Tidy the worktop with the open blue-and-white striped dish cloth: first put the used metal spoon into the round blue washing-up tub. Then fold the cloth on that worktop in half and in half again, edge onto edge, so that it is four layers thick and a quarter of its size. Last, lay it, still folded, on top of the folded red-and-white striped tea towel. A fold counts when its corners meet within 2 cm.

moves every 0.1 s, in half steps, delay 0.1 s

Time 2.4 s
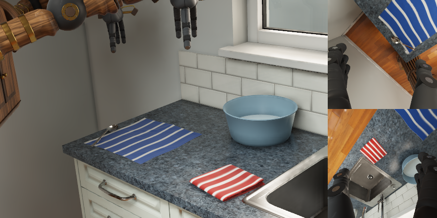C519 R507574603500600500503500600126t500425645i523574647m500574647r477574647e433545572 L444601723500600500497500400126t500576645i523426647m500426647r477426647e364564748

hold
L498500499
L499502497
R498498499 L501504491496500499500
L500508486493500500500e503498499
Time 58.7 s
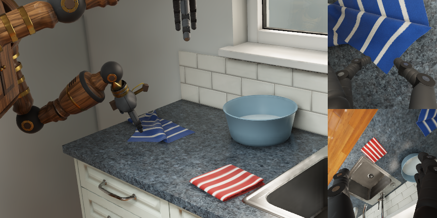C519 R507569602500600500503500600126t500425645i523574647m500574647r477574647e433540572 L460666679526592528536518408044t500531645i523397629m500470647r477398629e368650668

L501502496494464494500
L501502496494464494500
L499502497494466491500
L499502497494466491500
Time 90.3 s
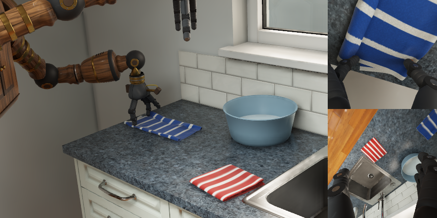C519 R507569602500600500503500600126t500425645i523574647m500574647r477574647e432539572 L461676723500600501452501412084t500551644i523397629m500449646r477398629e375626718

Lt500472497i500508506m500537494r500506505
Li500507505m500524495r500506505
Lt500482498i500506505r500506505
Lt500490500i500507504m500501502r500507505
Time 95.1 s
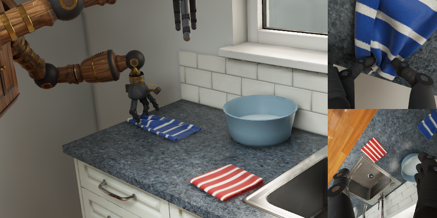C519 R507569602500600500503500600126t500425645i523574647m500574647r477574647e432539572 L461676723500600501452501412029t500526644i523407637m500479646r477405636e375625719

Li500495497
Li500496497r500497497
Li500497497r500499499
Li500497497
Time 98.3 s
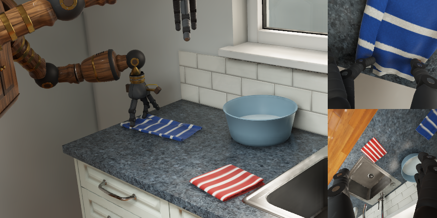C519 R507569602500600500503500600126t500425645i523574647m500574647r477574647e432539572 L461676723500600500452500412071t500567647i523403634m500479646r477400632e376625719

L500496500t500505499
L500486500t500505499
L500472500t500505499
L498460499t500505498
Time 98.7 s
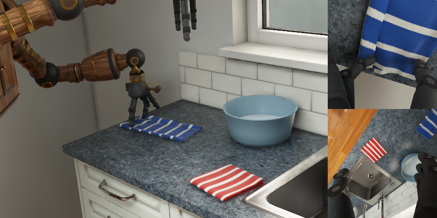C519 R508569603500600500503500600126t500425645i523574647m500574647r477574647e432539572 L461674723500600500452500412076t500573645i523403634m500479646r477400632e376625719

L497454498500504500500t500504499
L496462499500506500500
Lt500501500
hold
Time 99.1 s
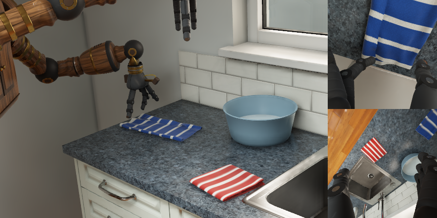C519 R507569602500600500503500600126t500425645i523574647m500574647r477574647e432539572 L460665723500600501450501413081t500578644i523403634m500479646r477400632e375621723

L500498500t500498501i500494495m500500501r500497497
L519490486498502499500t500488501m500504501
L547478466499506497500t500486501
L562474455499510497500m500505500
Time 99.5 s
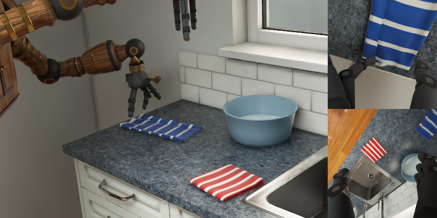C519 R507569603500600500503500600126t500425645i523574647m500574647r477574647e432539572 L463664721501600500449500414074t500572646i523399631m500480647r477398630e377622722

L567474451499510497500t500488499m500504500
L571480449498508499500t500483499
L574488448500506500500t500481499
L575496447501506498500t500482500
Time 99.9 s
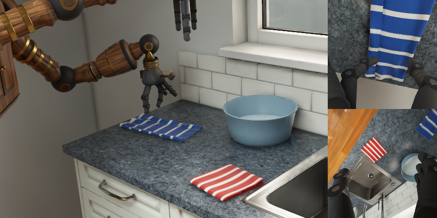C519 R508569602500600500503500600126t500425645i523574647m500574647r477574647e432539572 L479659710502600498443500418053t500556645i523397629m500485647r477398629e394627707

L577502443502506501500t500485500
L579506444502504501500t500488500
L579506444502504501500t500489500
L579506444502506501500t500488500
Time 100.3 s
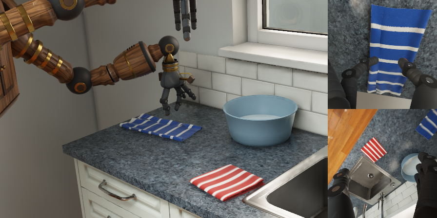C519 R508569603500600500503500600126t500425645i523574647m500574647r477574647e432539572 L496660697501600499440499420036t500539645i523397629m500485647r477398629e411624690

L577506446503506499500t500488500
L552504463t500487500
L520500485t500487500
Lt500498499m500503499
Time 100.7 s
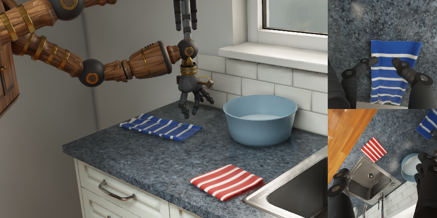C519 R508569602500600500503500600126t500425645i523574647m500574647r477574647e432539572 L510661687499600500437500422023t500526645i523397629m500485647r477398629e425615677

Lt500493497i500502502m500512495r500502502
L498500503500500500500t500495500i500500499m500499500r500500501
Lt500493499i500501500m500505498r500501501
L501506498501500498500t500498501i500499499m500497502r500499499
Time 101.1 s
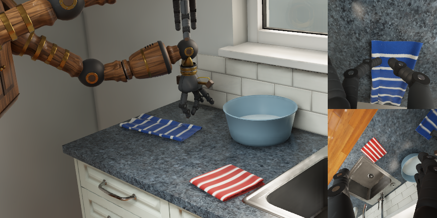C519 R507569603500600500503500600126t500425645i523574647m500574647r477574647e432539572 L510661688500600500438500422011t500519644i523399631m500490645r477398630e426614677

L507526497505500496500t500496500
L508540498508500496500t500496501r500499499
L506538499505500496500
L501532498502500497500t500497499m500506498r500501501
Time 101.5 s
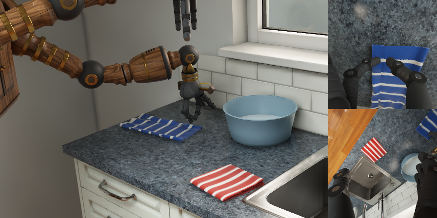C519 R508569602500600500503500600126t500425645i523574647m500574647r477574647e432539572 L511668688502600504437504422008t500515645i523400631m500489646r477397629e425615675

L500528500t500499500m500500501r500500501
L500522500t500499500i500497497m500499501
L500510500
L498502499m500499500
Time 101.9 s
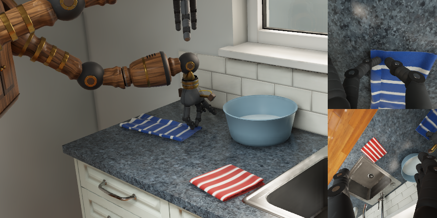C519 R508569603500600500503500600126t500425645i523574647m500574647r477574647e432539572 L511673688503600504438505422006t500513645i523399631m500490647r477398630e425616675

Lr500498498
Lr500498498
hold
L500500500501498498500
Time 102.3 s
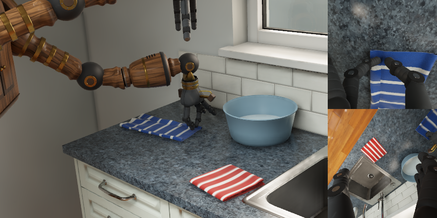C519 R507569603500600500503500600126t500425645i523574647m500574647r477574647e432539572 L511673687503600504438505422006t500513645i523400631m500489647r477399631e424617675

L500502500
L498504499r500497497
L497506501
L497506501
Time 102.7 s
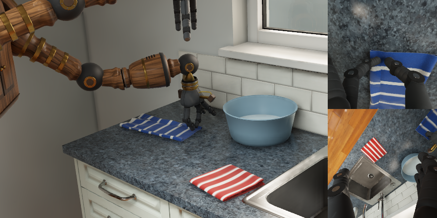C519 R507569603500600500503500600126t500425645i523574647m500574647r477574647e432539572 L511674687504600505438506422006t500513645i523400631m500489647r477399631e424617674

L500506500
L500506500
L500506500
L498508499
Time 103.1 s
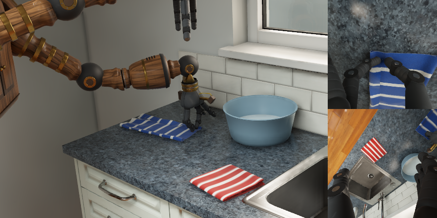C519 R507569602500600500503500600126t500425645i523574647m500574647r477574647e432539572 L511675687504600505438506422006t500513645i523400631m500489646r477399631e424617674

L500500500
hold
hold
hold
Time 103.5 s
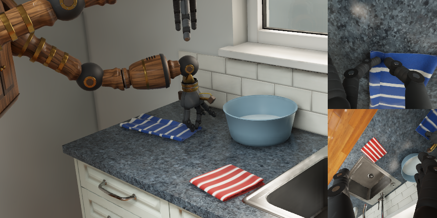C519 R508569603500600500503500600126t500425645i523574647m500574647r477574647e432539572 L511675687504600505438506422005t500512645i523400631m500489646r477399631e424617674

hold
hold
hold
hold
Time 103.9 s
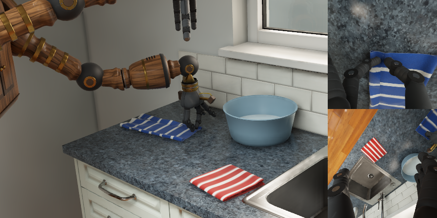C519 R507569602500600500503500600126t500425645i523574647m500574647r477574647e432539572 L511675687504600505438506422005t500512645i523400631m500489646r477399631e424617674

L498502499m500499501
Lt500501501
hold
hold
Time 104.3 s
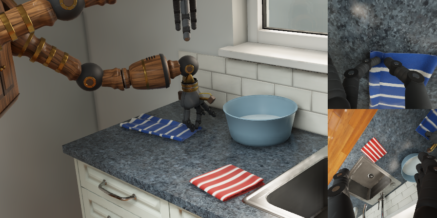C519 R507569602500600500503500600126t500425645i523574647m500574647r477574647e432539572 L511675687504600505438506422005t500512645i523400631m500489647r477399631e424617674

Lm500494499
hold
Lm500494499
Lm500492500
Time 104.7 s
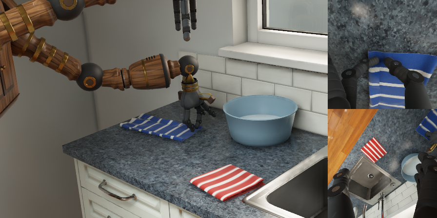C519 R507569602500600500503500600126t500425645i523574647m500574647r477574647e432539572 L511675687504600505438506422009t500512645i523400631m500485646r477399631e424617674

Lm500491501
Lm500491501
hold
L499502502
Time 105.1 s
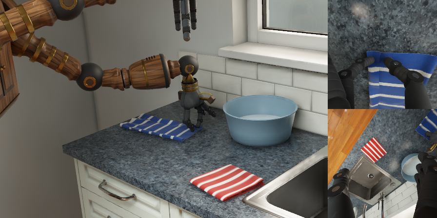C519 R507569602500600500503500600126t500425645i523574647m500574647r477574647e432539572 L511675687504600505438506422018t500512645i523400631m500476647r477399631e424617674

hold
hold
L493478503t500513500m500504500
L482456509t500524499m500496500
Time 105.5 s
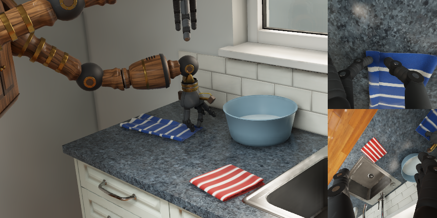C519 R507569602500600500503500600126t500425645i523574647m500574647r477574647e432539572 L511675687504600505438506422021t500512645i523400631m500474647r477399631e424617674

L458456527499496502500t500524499m500492500
L429468544495490504500t500516500m500491500
L415476551494488506500t500507500
L410482555494488506500
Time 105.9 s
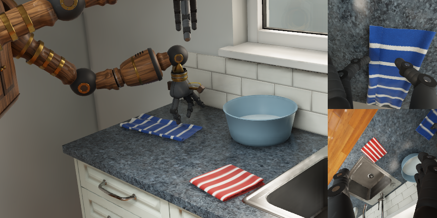C519 R508569602500600500503500600126t500425645i523574647m500574647r477574647e432539572 L500666694502600503442504419049t500535645i523400631m500468647r477399631e417623681

L408488554495488504500
L409492552495490504500
L409496549
L409500549
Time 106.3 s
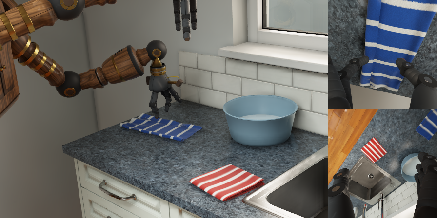C519 R508569603500600500503500600126t500425645i523574647m500574647r477574647e432539572 L480664706500600500448500414051t500536645i523400631m500466647r477399631e400629698

L408504551499498502500
L409506549
L414512546
L425518539497500501500
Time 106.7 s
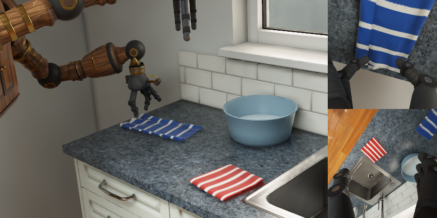C519 R507569603500600500503500600126t500425645i523574647m500574647r477574647e432539572 L460665717500600500449500414051t500536645i523400631m500466647r477399631e378625718

L448528527
L472534517
L490524508
hold
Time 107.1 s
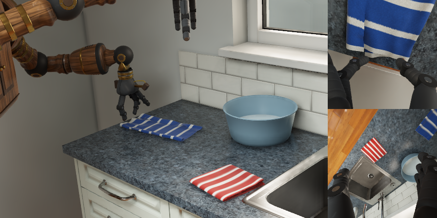C519 R507569603500600500503500600126t500425645i523574647m500574647r477574647e432539572 L450671722500600499449499414051t500536645i523400631m500466647r477399631e365616729

L500500500
hold
hold
hold
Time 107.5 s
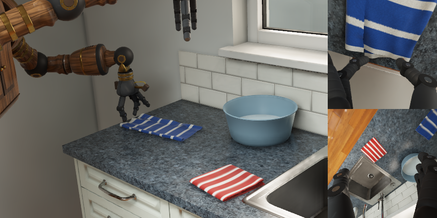C519 R507569603500600500503500600126t500425645i523574647m500574647r477574647e432539572 L450672722500600499449499414051t500536645i523400631m500466647r477399631e365616729

L500508500503500499500
L501514498
L499514497503500499500
L498512499
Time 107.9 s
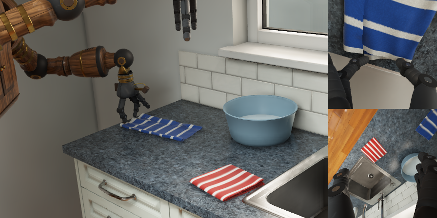C519 R508569603500600500503500600126t500425645i523574647m500574647r477574647e432539572 L450674722500600500449500414051t500536645i523400631m500466647r477399631e364618728

L498508499
L500506500
L500504500
L500504500
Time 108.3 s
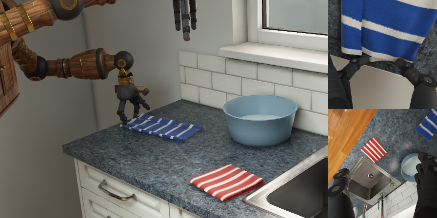C519 R507569603500600500503500600126t500425645i523574647m500574647r477574647e432539572 L450675722500600501449501414051t500536645i523400631m500466647r477399631e364619727

hold
hold
Lt500516500m500499500
hold
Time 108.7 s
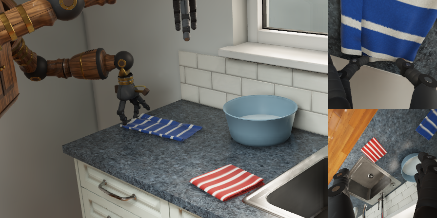C519 R507569602500600500503500600126t500425645i523574647m500574647r477574647e432539572 L450675722500600501449501414051t500536645i523400631m500466647r477399631e364619727

Lt500514500
hold
hold
hold
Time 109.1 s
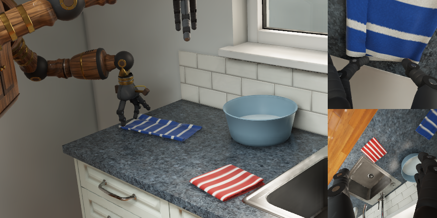C519 R507569602500600500503500600126t500425645i523574647m500574647r477574647e432539572 L450676722500600501449501414063t500548645i523400631m500467647r477399631e364619727

hold
hold
hold
L498504499
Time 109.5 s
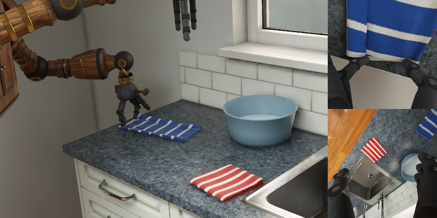C519 R507569602500600500503500600126t500425645i523574647m500574647r477574647e432539572 L450676722500600501449501414064t500549645i523400631m500467647r477399631e364619727

L498506499
hold
hold
hold
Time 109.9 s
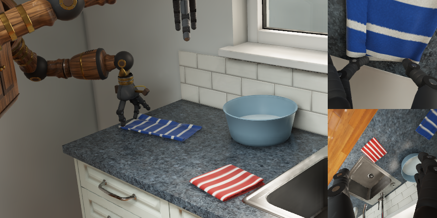C519 R507569602500600500503500600126t500425645i523574647m500574647r477574647e432539572 L450676722500600501449501414064t500548645i523399631m500466647r477399631e364619727

Lt500506501
hold
Lt500506501
Lt500507501
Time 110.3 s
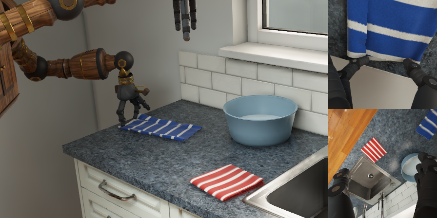C519 R507569602500600500503500600126t500425645i523574647m500574647r477574647e432539572 L450676722500600501449500414067t500551645i523399631m500466647r477399631e364619727

Lt500507501
Lt500507501
Lt500507500
Lt500507500
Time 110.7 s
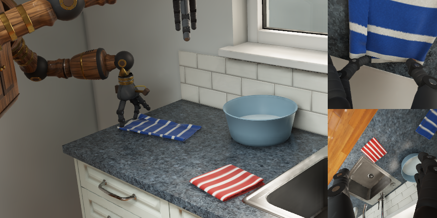C519 R507569602500600500503500600126t500425645i523574647m500574647r477574647e432539572 L450676722500600500449500414074t500558646i523399631m500466647r477399631e365619727

Lt500507500
Lt500507500
Lt500507499
Lt500507499
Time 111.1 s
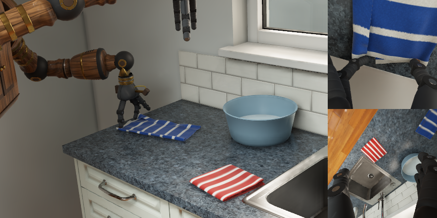C519 R507569602500600500503500600126t500425645i523574647m500574647r477574647e432539572 L450676722500600500449500414082t500566646i523399631m500466647r477399631e365619727

Lt500506499
Lt500505499
hold
Lt500501500m500499500
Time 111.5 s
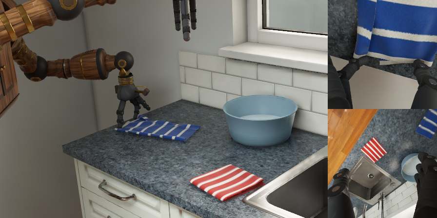C519 R507569602500600500503500600126t500425645i523574647m500574647r477574647e432539572 L450676722500600501449500414089t500572645i523399631m500466647r477399631e365620727

L496498499500500500500t500481500i500498498m500501500r500498498
L493490496t500479500
L491486492499502502500t500481500m500501500
L486490488497502501500t500487499r500498498
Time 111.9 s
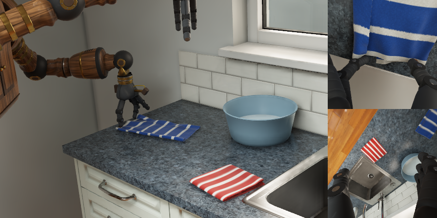C519 R508569603500600500503500600126t500425645i523574647m500574647r477574647e432539572 L449675721500600500449500414073t500557646i523400631m500466647r477399631e364619728

L486494485497502501500t500489500
L487496484t500489500
L487498484500502500500t500489500
L486500485499502502500t500490500
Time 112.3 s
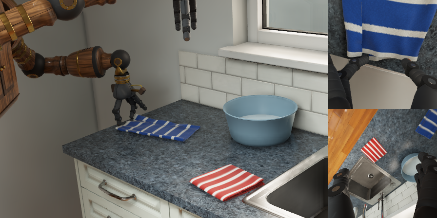C519 R507569602500600500503500600126t500425645i523574647m500574647r477574647e432539572 L446673718499600499447499415061t500545645i523400631m500466647r477400631e362617729

L489500488497502501500t500497500i500498498m500507499r500498498
L494498494t500488498i500501500m500521495r500501500
Lt500498500i500498498m500501500r500497498
Lt500497500i500496496m500493501r500497498
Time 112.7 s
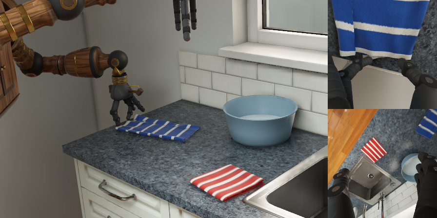C519 R507569603500600500503500600126t500425645i523574647m500574647r477574647e432539572 L444673716499600498446498416041t500536645i523402633m500477644r477402633e360616730

Li500493494r500495495
Li500496496
Lr500498498
Li500499499
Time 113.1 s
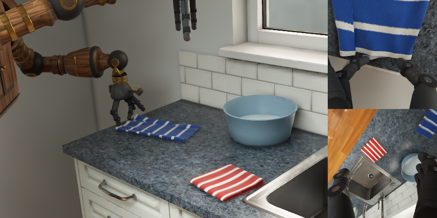C519 R508569603500600500503500600126t500425645i523574647m500574647r477574647e432539572 L444673716499600498446498416051t500536645i523398630m500467646r477398630e360616730

Lm500499500
hold
hold
hold
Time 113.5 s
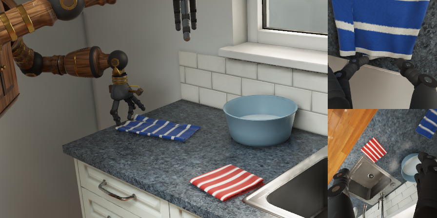C519 R507569603500600500503500600126t500425645i523574647m500574647r477574647e432539572 L444673716499600498446498416052t500536645i523397629m500466646r477397629e360616730

hold
hold
hold
hold
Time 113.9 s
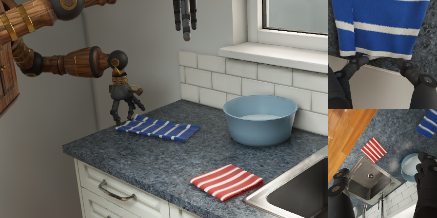C519 R507569603500600500503500600126t500425645i523574647m500574647r477574647e432539572 L444673716499600498446498416052t500536645i523397629m500466646r477397629e360616730

L503502499502488501500
L507504497503480499500
L504506498501486498500
L501508498500494500500
